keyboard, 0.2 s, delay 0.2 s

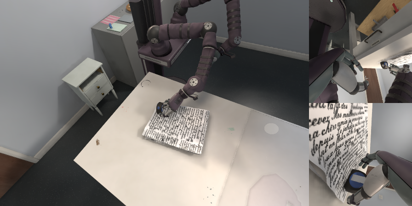R -45 814 529, -71 65 28, -36 0 -93, 94, tips 15 -12 140, 23 97 141, 6 96 141, -9 32 70, -22 32 62. L 242 740 809, -76 -24 -61, 40 -90 -15, 16, tips 15 -19 139, 15 -65 141, 6 -35 80, -9 -32 70, -22 -32 62. Camera 1754, -11 81 57, 99 13 0

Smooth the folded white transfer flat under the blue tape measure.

R> d1 r23 s11 k1 q2 l3
